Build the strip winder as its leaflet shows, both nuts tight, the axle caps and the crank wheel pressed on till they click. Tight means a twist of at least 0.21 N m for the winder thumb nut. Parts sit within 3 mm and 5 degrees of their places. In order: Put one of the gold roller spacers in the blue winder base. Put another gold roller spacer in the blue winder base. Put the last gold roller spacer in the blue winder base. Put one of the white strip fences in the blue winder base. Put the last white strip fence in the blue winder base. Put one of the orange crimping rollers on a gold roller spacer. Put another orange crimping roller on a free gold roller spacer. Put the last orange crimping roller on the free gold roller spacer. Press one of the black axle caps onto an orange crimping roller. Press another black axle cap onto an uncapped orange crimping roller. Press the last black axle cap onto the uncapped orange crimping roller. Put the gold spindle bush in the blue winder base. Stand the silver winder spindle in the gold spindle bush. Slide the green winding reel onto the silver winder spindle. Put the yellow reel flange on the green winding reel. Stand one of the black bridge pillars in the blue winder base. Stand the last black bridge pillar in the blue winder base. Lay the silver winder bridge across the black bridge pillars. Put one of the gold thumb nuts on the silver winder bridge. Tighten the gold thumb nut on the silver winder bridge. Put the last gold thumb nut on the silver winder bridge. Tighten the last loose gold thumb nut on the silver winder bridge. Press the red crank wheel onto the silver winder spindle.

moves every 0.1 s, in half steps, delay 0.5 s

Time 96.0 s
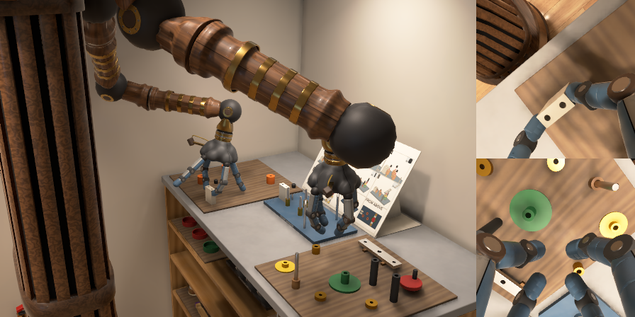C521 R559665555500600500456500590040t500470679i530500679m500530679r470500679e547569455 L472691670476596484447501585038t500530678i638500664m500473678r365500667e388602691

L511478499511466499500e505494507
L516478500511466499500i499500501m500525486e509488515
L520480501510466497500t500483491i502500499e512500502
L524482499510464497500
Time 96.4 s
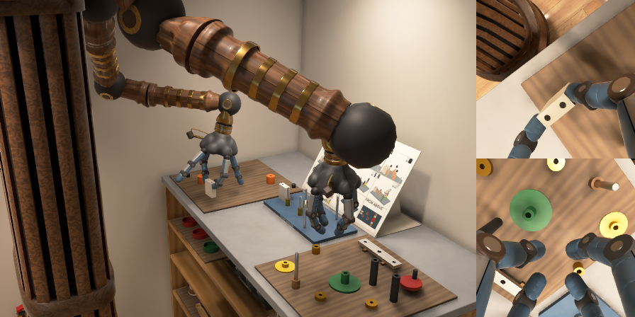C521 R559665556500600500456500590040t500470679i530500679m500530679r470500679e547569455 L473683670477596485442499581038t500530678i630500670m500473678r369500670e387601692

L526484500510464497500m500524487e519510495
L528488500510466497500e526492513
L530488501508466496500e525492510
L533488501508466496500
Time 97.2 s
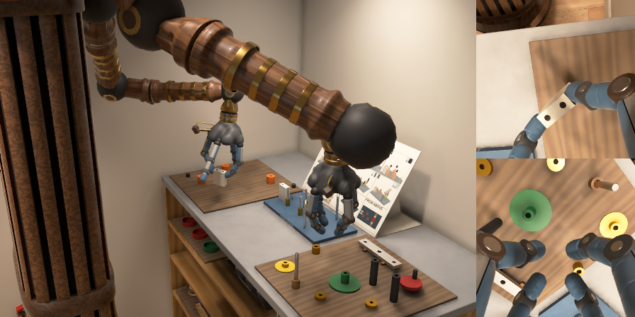C521 R559665555500600500456500590040t500470679i530500679m500530679r470500679e547569455 L482674670486598490409491540038t500530678i627500672m500472678r371500671e390601693

L531496499507466495500
L533496501507466495500
L531496499507464495500
L531496499507464495500
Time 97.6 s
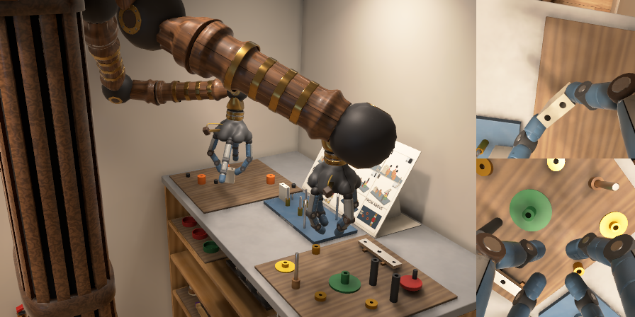C521 R559665556500600500456500590040t500470679i530500679m500530679r470500679e547569455 L490672671490599493401491514038t500530678i627500672m500472678r371500671e394604690

L531498499505464494500
L533498501505466494500
L533498501505466494500e524514483
L531500499503464493500e522514482
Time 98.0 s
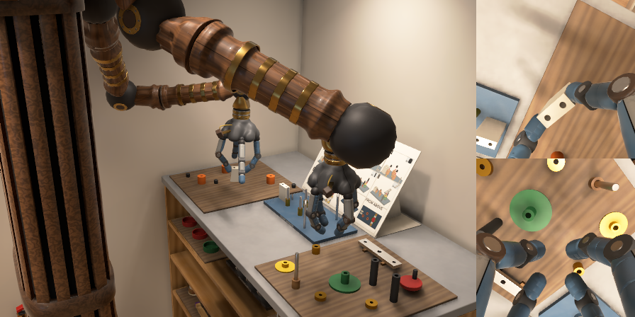C521 R559665555500600500456500590040t500470679i530500679m500530679r470500679e547569455 L497672671495600495401494486038t500530678i627500672m500472678r371500671e398609685

L531500499503464493500
L532498502503464493500
L533498501503466493500
L531498499503466493500
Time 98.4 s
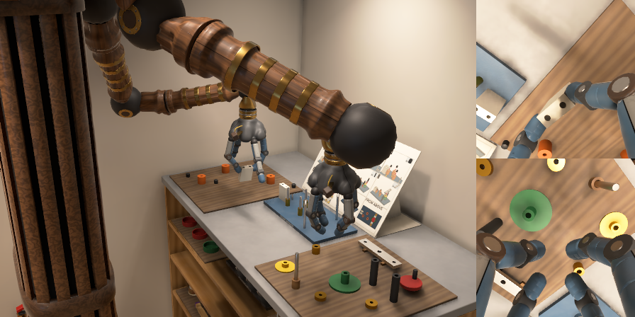C521 R559665555500600500456500590040t500470679i530500679m500530679r470500679e547569455 L505671671499600498408498460038t500530678i627500672m500472678r371500671e403614680

L532498498502464491500
L531498499502464491500
L530498501502466491500e522506485
L530498501502466491500e523504487
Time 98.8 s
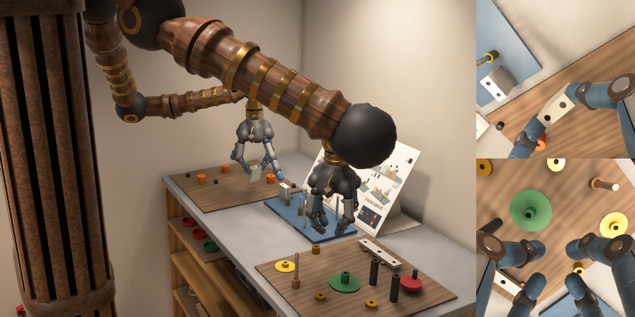C521 R559665555500600500456500590040t500470679i530500679m500530679r470500679e547569455 L513671672504600501423503436038t500530678i627500672m500472678r371500671e408617675

L532500502500464490500e522506485
L533500501499464492500
L530500501499466492500
L531502499499466489500
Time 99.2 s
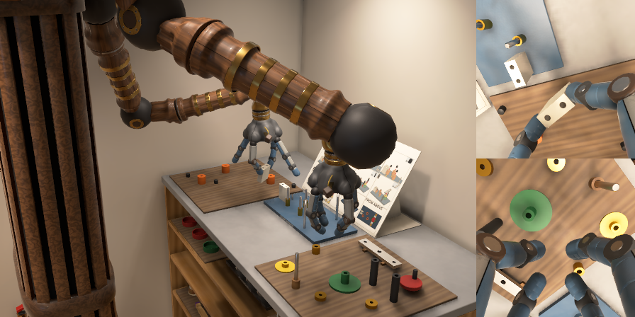C521 R559665555500600500456500590040t500470679i530500679m500530679r470500679e547569455 L521671672508600503444508418038t500530678i627500672m500472678r371500671e413620669

L528502500499464489500
L526502500499466489500
L526504500497466490500e516504487
L523504500497466490500e514502488
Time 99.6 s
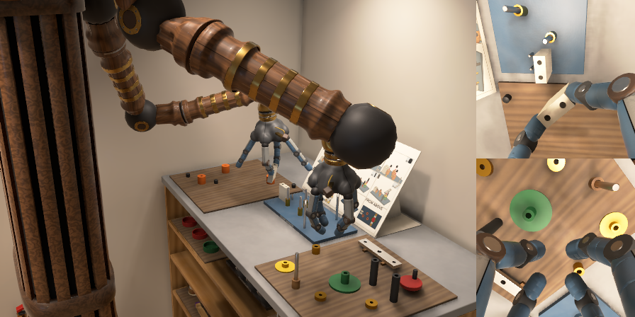C521 R559665555500600500456500590040t500470679i530500679m500530679r470500679e547569455 L529672672512599506469510405038t500530678i627500672m500472678r371500671e417622666

L520506501497466490500e512510476
L516508502497466488500e509514466
L511510499496466489500
L508510499496466489500
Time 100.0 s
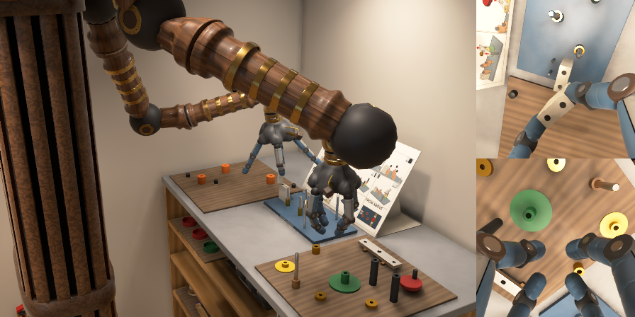C521 R559665555500600500456500590040t500470679i530500679m500530679r470500679e547569455 L536672672518598508496509401038t500530678i627500672m500472678r371500671e421624661

L506522499497472490500
L502530501498480493500
L498528499
L499520502500498497500
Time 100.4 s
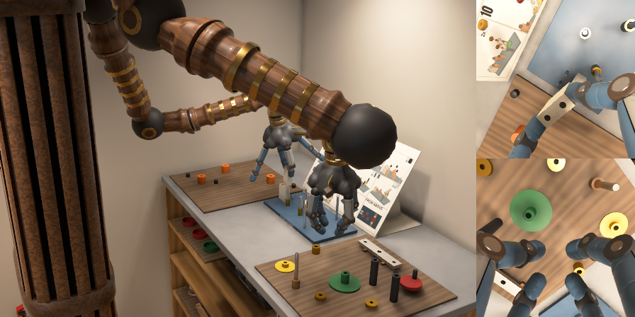C521 R559665555500600500456500590040t500470679i530500679m500530679r470500679e547569455 L541674673522597511523506403038t500530678i627500672m500472678r371500671e423626656

L497512500
hold
Lm501525487r501500500
hold
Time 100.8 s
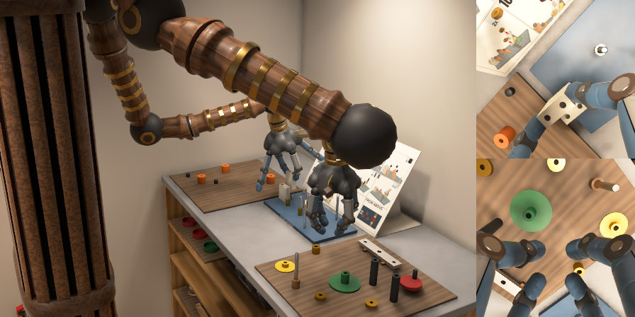C521 R559665555500600500456500590040t500470679i530500679m500530679r470500679e547569455 L543679673525596513544501410038t500530678i627500672m500472678r371500671e423628650

Lr502500501
L498504503t500483492r505500503
L498512503500502500500
L497514500
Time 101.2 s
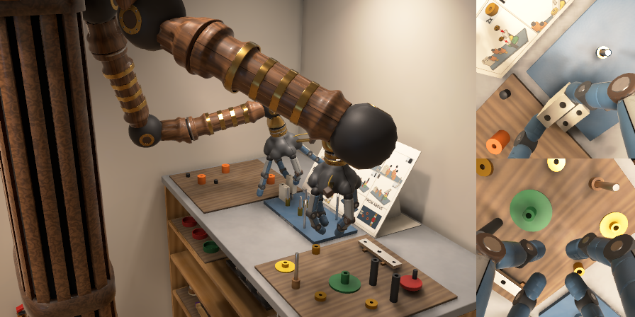C521 R559665555500600500456500590040t500470679i530500679m500530679r470500679e547569455 L544682673526596513545500410038t500530678i627500672m500472678r371500671e422629648

L496516499m500524487r502500501
L497520500e502498507
L497522500t500484492m500523488r501500500
L497518500r502500500
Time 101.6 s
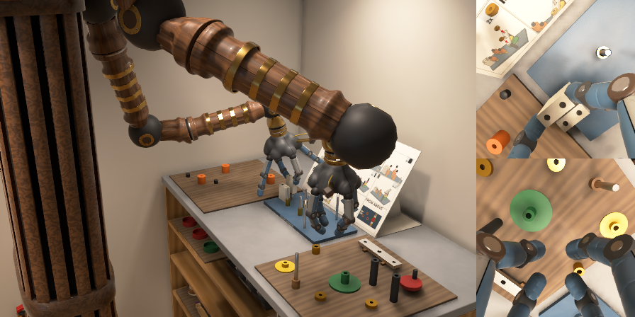C521 R559665555500600500456500590040t500470679i530500679m500530679r470500679e547569455 L544682673526596513544500410038t500530678i627500672m500472678r374500672e422629648

L497512500m500522488r502500501
L497504500t500485492r504500502
Lr505500502
Lr503500501
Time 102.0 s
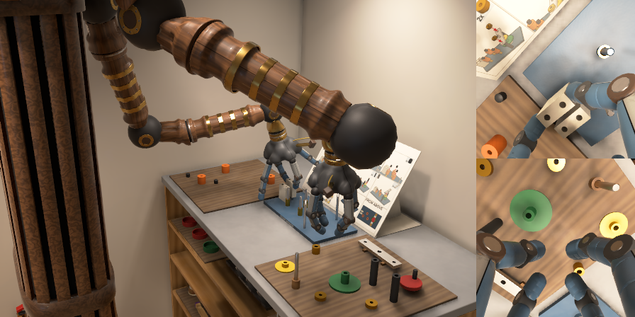C521 R559665555500600500456500590040t500470679i530500679m500530679r470500679e547569455 L544687673526596513544500410038t500530678i627500672m500472678r378500675e422629648

Lt500484492m500523488r502500501
Lt500488494m500518491
Lt500496498i501500500m500506497
L497498500t500501500m500499500
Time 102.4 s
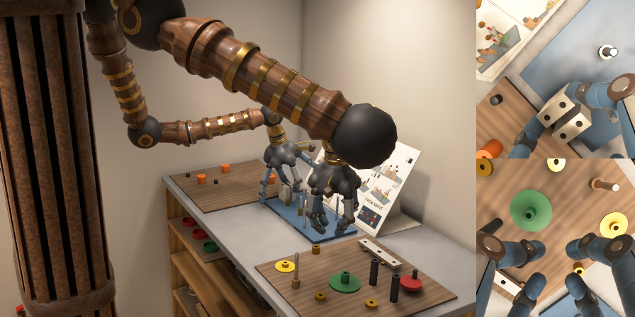C521 R559665555500600500456500590040t500470679i530500679m500530679r470500679e547569455 L544689673526596513544500410038t500530678i627500672m500472678r380500676e422629647

Lt500501500m500499500
Lt500502500i500500501m500499500
Lt500502500i498500502m500498500
L497496500t500506500i502500498m500493500r494500497
L497486500t500506500i512500492m500491500r484500491
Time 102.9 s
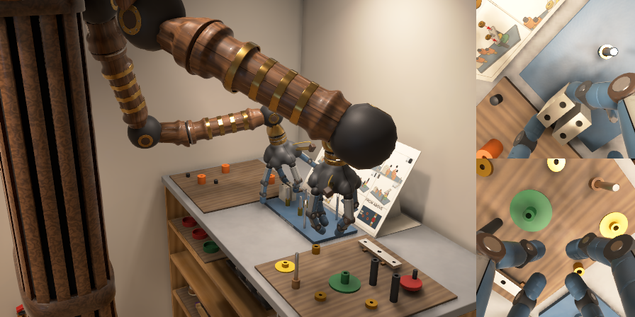C521 R559665555500600500456500590040t500470679i530500679m500530679r470500679e547569455 L543689673526596513544500410040t500531678i627500672m500472678r384500677e422629647

L496476502t500500501i511500492m500497500r483500490
L491462508499500502500i513500490m500500501r484500490
L479454519499500504500t500497500i510500492r485500489
L461460543498500506500i509500493r488500491e495490529
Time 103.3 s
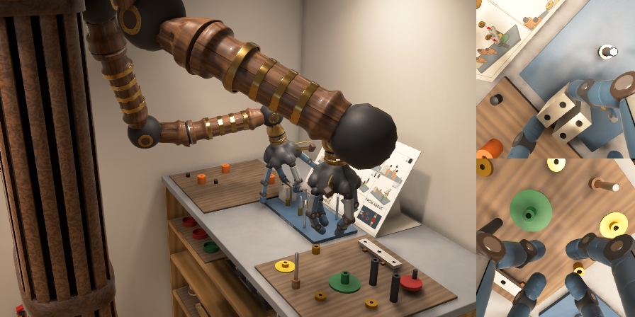C521 R559665555500600500456500590040t500470679i530500679m500530679r470500679e547569455 L543689673526596513544500410045t500533678i625500673m500469678r384500677e422630647

L444472563497500507500r492500493e485492529
L434486576495500509500i502500498r496500496e478494524
L429496576495500509500e478496521
L426500579495498509500i502500498e477494520
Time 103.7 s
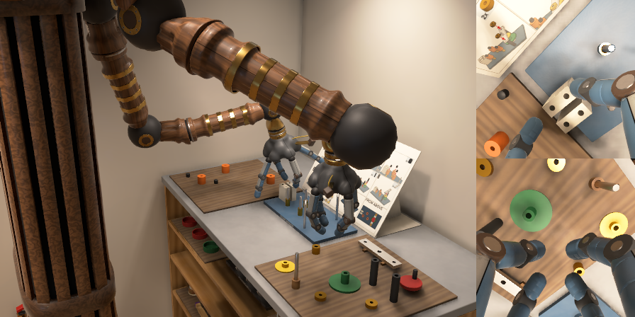C521 R559665555500600500456500590040t500470679i530500679m500530679r470500679e547569455 L542683674525596512544500410051t500535679i639500664m500464679r365500666e422629648

L428502578497498507500e478494521
L429502576497500507500e480490525
L429502576495500509500e482488532
L430502578497498510500e484486536
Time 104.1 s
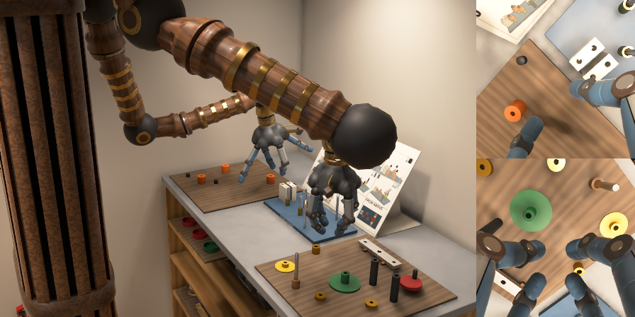C521 R559665555500600500456500590040t500470679i530500679m500530679r470500679e547569455 L530678688520597510543501410050t500535679i644500659m500465679r355500658e418629652

L430504578498498509500e484486536
L432504576497500507500e484484536
L429502576497500507500e484480539
L430504575498500509500e484480539
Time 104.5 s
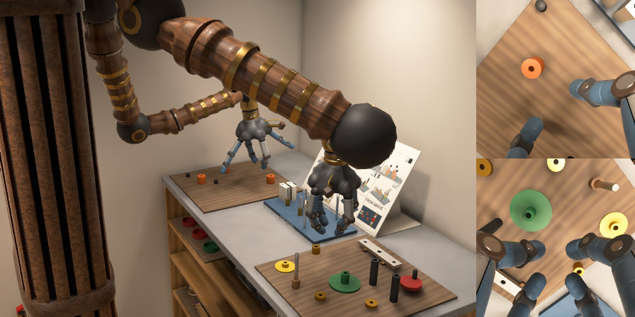C521 R559665555500600500456500590040t500470679i530500679m500530679r470500679e547569455 L515679704515599507544500410050t500535679i644500659m500465679r355500657e412628655

L434508570498498509500e487478538
L445516556497498507500
L459522542497500507500
L476522524498500506500
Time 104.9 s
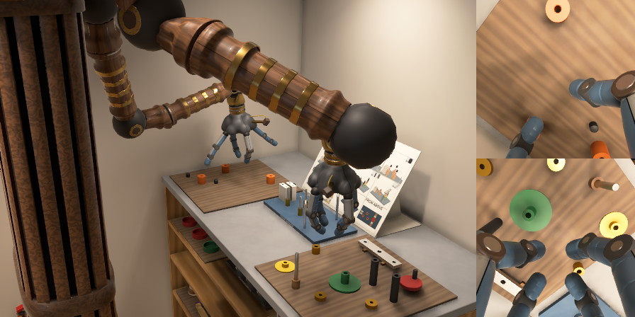C521 R559665555500600500456500590040t500470679i530500679m500530679r470500679e547569455 L499680722509600505544500410050t500535679i644500659m500465679r355500657e407626661

L490516513499500504500
L496508502500500503500
hold
hold
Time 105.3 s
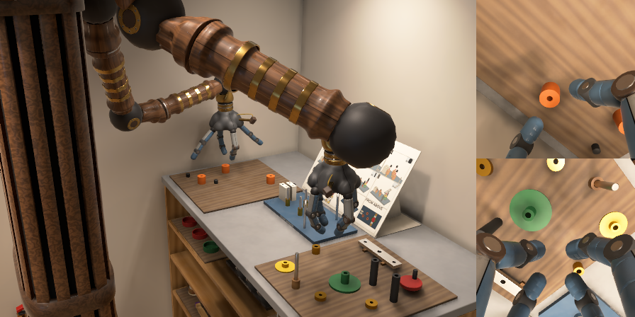C521 R558665556500600500456500590040t500470679i530500679m500530679r470500679e547569455 L486683736503600502544500410050t500535679i644500659m500465679r355500657e403622668

hold
L498498499
hold
L498502499
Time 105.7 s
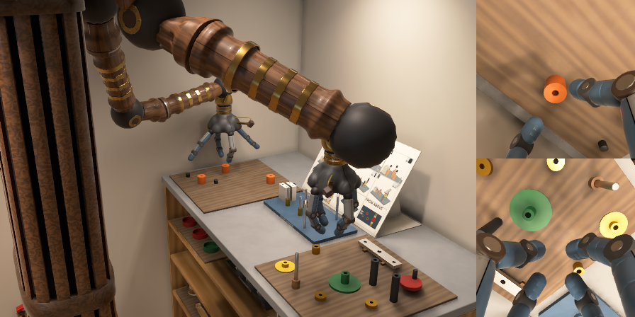C521 R559665556500600500456500590040t500470679i530500679m500530679r470500679e547569455 L484686738500600501544501410050t500535679i644500659m500465679r355500657e404620671

L500510500
L500520500
L500532500
L498534499
L497530498
L497520498500500500500t500495500i502500498m500506500
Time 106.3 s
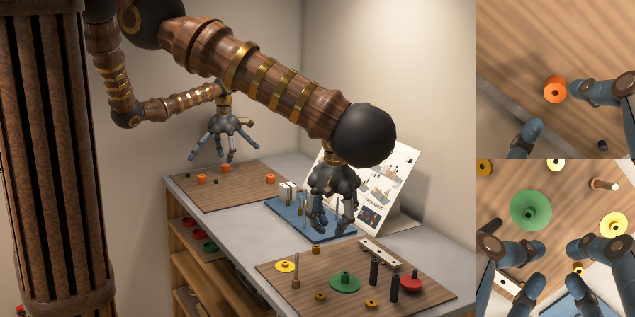C521 R559665556500600500456500590040t500470679i530500679m500530679r470500679e547569455 L484686738500600501544501410050t500535679i644500659m500465679r355500657e404620670

L498512499t500490500m500512500
L500504500t500494500m500506499
Lt500493497i501500499m500512495r502500502
Lt500499500i503500497m500503499r499500500
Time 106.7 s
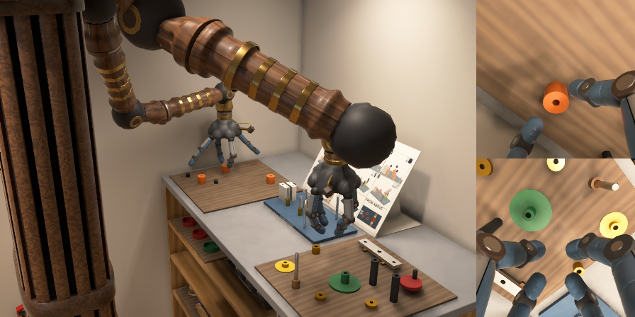C521 R559665556500600500456500590040t500470679i530500679m500530679r470500679e547569455 L484693739500600501544501410050t500535679i644500659m500465679r354500657e405620670

Lt500498499i503500498m500504499r500500501
Lt500488495i500500499m500516492r505500504
Lt500479488i496500504m500529482r507500506
L497492498t500477486i492500506m500531479r509500508e500494510
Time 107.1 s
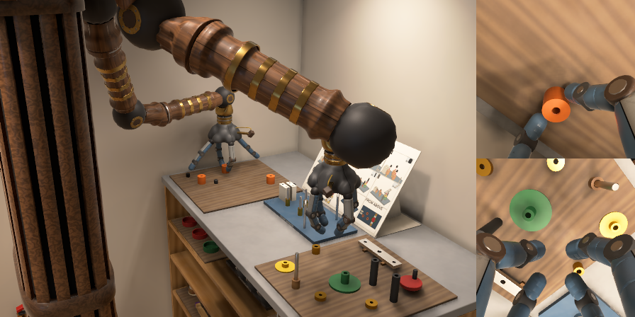C521 R559665556500600500456500590040t500470679i530500679m500530679r470500679e547569455 L484696739500600501544501410034t500527679i643500660m500473679r354500657e406621670

L498480496t500479487i492500506m500530480r506500505e497494510
L506464487500496500500t500480488i492500506m501529481r505500504
L522450466500490500500t500480489i492500505m501529482r505500503
L537448445500486500500i492500505r504500503
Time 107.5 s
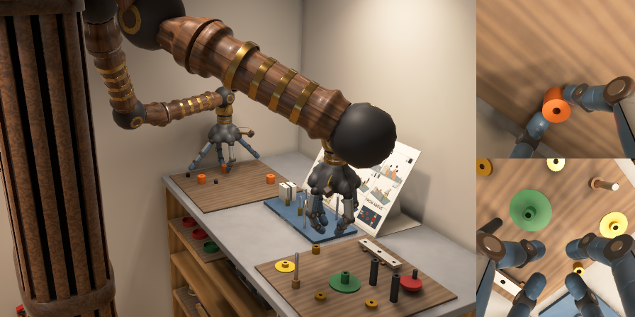C521 R559665556500600500456500590040t500470679i530500679m500530679r470500679e547569455 L484696739500600501544501410028t500525678i644500660m500477677r356500659e406621669

L550456427500486500500i492500505r503500502
L559468414499486502500i492500505r505500503e528508484
L560476409499486502500t500481489i491500505m502528483r502500501e528508484
L558480411500486500500i492500504m502527483r502500501e531508481
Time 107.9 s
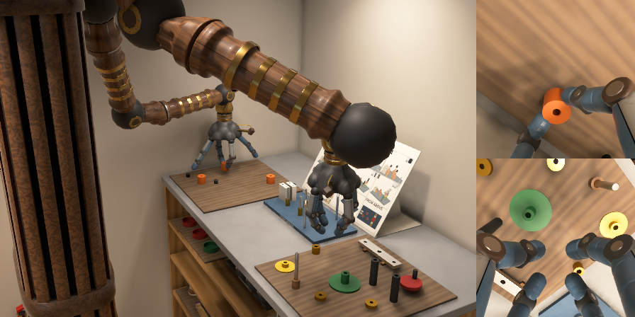C521 R559665556500600500456500590040t500470679i530500679m500530679r470500679e547569455 L485692738500600501545501411025t500523677i635500666m499478676r366500668e405621670

L558482411500486500500t500482489i494500503m502526484r502500501e533506481
L558482411500488500500e537502486
L561482411500488500500t500482490i497500501r503500502
L560482409498486499500r503500502
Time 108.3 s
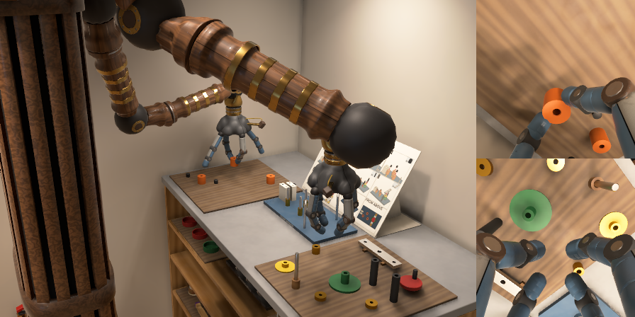C521 R559665555500600500456500590040t500470679i530500679m500530679r470500679e547569455 L495683723500600501555501416025t500523677i625500672m499478677r372500671e409623665

L560480409498486499500
L558482411498486499500r501500500e545492498
L559482414500486500500m501525485r499500499e546490503
L557484415500488500500r500500499e550490499
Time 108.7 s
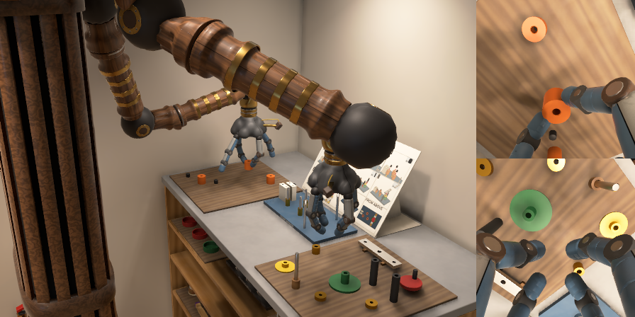C521 R559665555500600500456500590040t500470679i530500679m500530679r470500679e547569455 L509679704499600502563502423025t500523677i617500676m500478677r375500673e415625660

L556486414498488499500r502500501e551488494
L551490423498486499500t500483490r504500502e546488493
L541500436498486499500r505500502e539492490
L529510454500488497500e526496490
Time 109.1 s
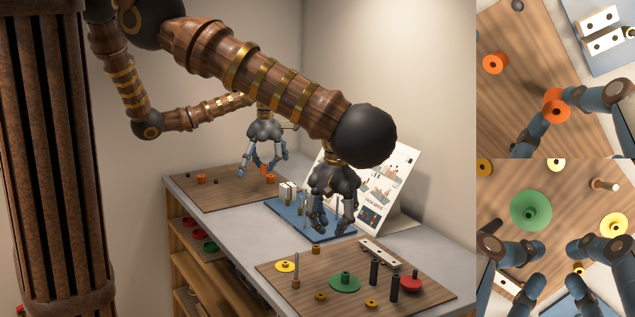C521 R559665555500600500456500590040t500470679i530500679m500530679r470500679e547569455 L521676686499600501570502429025t500523677i615500677m500478677r377500675e424625656

L514514476500490497500
L502512491498494499500r502500501
L498506499
hold
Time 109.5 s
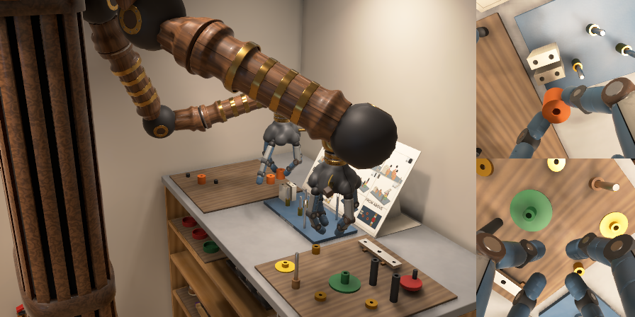C521 R559665555500600500456500590040t500470679i530500679m500530679r470500679e547569455 L535672666498600501579502438025t500523677i615500677m500478677r379500675e434623655

hold
hold
L496504502500498497500
L495510503
